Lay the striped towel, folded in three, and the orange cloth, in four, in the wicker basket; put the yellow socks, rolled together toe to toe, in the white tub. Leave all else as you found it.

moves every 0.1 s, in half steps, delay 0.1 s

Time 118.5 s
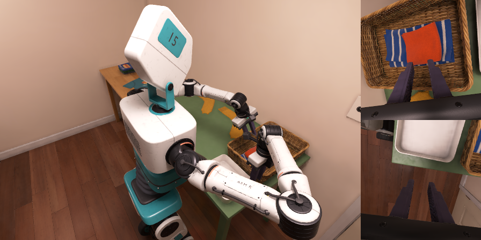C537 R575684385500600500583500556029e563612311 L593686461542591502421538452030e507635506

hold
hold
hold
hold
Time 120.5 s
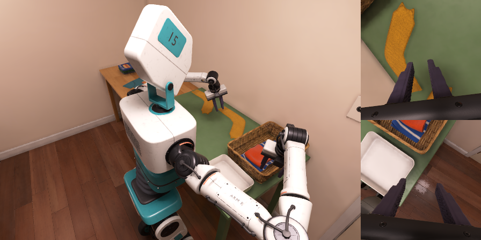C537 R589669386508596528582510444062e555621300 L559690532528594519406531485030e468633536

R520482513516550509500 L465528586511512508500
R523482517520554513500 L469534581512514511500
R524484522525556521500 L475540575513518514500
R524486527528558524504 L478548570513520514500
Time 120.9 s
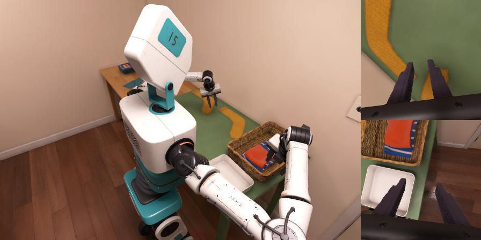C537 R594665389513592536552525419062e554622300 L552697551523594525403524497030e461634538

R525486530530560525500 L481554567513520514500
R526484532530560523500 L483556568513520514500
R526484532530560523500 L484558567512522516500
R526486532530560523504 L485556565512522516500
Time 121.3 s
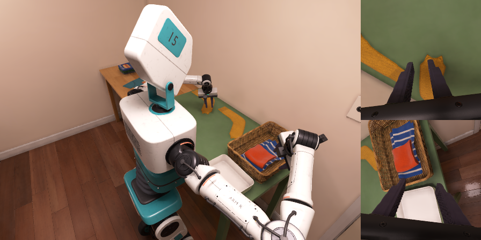C537 R600661396516585550506550414066e553623299 L547709566517594530402513515030e462637537

R526486532530560523497 L483558564513520514500
R522486530527554522500 L485554560514518512500
R513492518517534514500 L492532536510512508500
R505496507506512506507 L498508512
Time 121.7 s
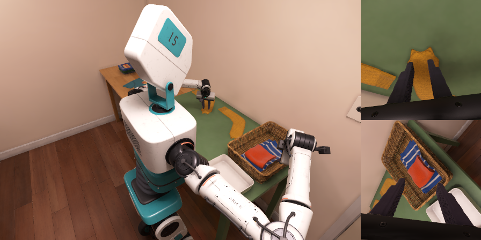C537 R605659403525577559463564432063e553624299 L544721579511593536405500530030e465642536

hold
L500500500500500500500
hold
hold
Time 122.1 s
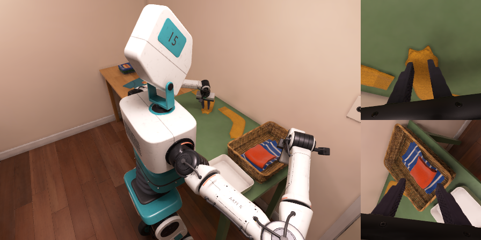C537 R605658403526577559461564434063e553624299 L544721580512592536405500530030e465642536

hold
L506536510498500499500
L508568518
L505560512
L503530504500500500500
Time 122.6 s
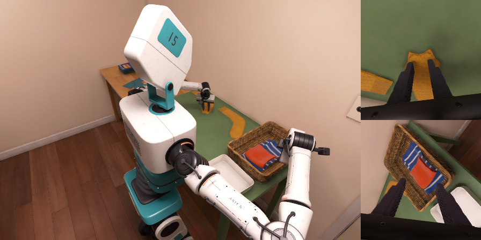C537 R605658403526577559461564434063e553624299 L545728582512593536405500530030e469646534

L500510500
hold
hold
L500508500500500500490
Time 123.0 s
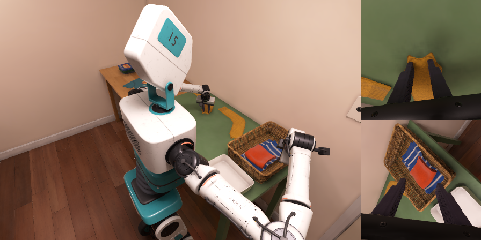C537 R605658403526577559461564434063e553624299 L545732582512593536405500530030e470647533

L500508500500500500490
L498508499499500502490
hold
L498508499498500499490
L498506499498500499490
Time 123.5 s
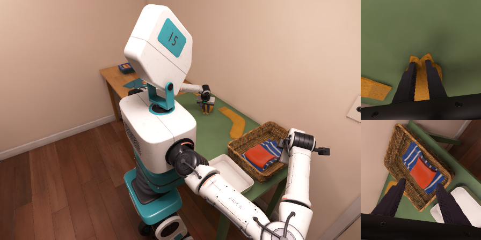C537 R605658403526577559461564434063e553624299 L545732583512593536405500531020e471647532

L498508499499500502490
L498508499499500502490
L498506499500500500493
L498508499500500500495
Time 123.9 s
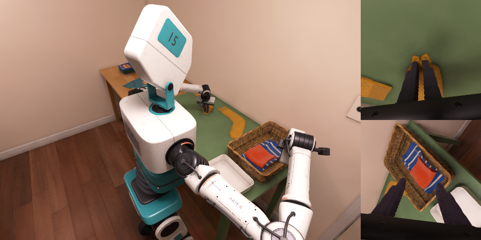C537 R605658403526577559461564434063e553624299 L546732583512593536405500531010e471647533

R500500500
hold
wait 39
L498504499
L497496501
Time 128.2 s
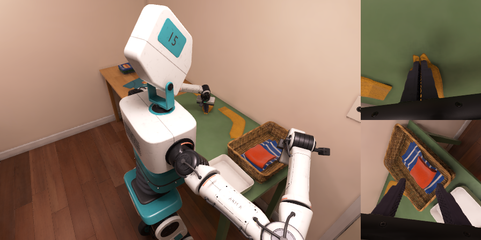C537 R605658403526577559461564434063e553624299 L546732583512593536405501531004e470647533

L501464510
L506434519
L506448515
hold
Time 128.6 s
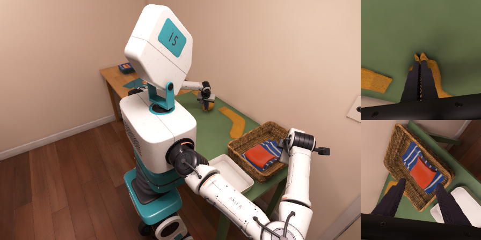C537 R605658403525577559461564434063e553624299 L546724585512593536405500531003e470644534

hold
L500500500
hold
L500498500
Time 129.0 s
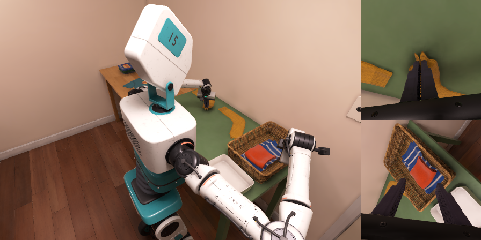C537 R605658403526577559461564434063e553624299 L546722585512593535405500531003e470643534

R505496503505504503500 L509486505502502492500
R510492508511510508500 L520468509506502485500
R512486511516516513500 L531450515508504477500
R516484513521520516500 L542438519510506469500
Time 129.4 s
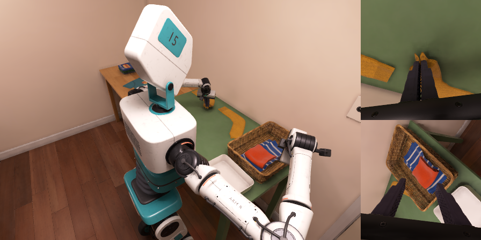C537 R606657404525575561457565438063e553624299 L548719586517591537405505532003e468642535

R517482514523522517500 L543430521512506466500
R517480514523522517500 L544430519512506466500
R517480514524522518500 L544434515509506466500
R517482514524522518500 L546440507509506466500
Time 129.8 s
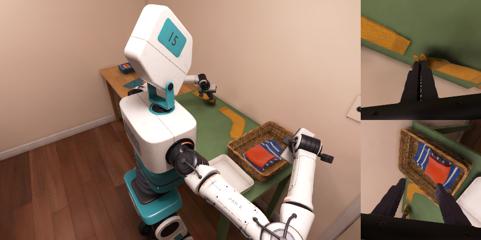C537 R610653407527568569440567457063e553624298 L558704590540581543410525537003e460639538

R517482514523522517500 L550452491508506473500
R516482513523522517500 L554464472504506480500
R517482514523520517500 L558478452500506487500
R517482514524520518500 L558490436495506493500
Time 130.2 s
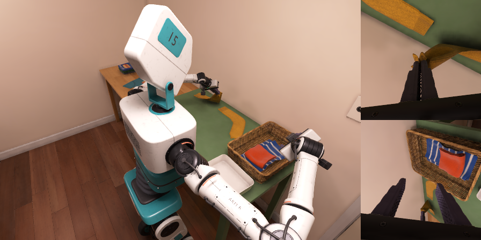C537 R613649410530559575425564481063e552625298 L569693589557568545419540542003e458639538

R516484516525520516500 L562496424493508496500
R515488515525518516500 L562498420493508496500
R515490515528516515500 L561500417493508496500
R514490517531514515500 L561502417493508496500
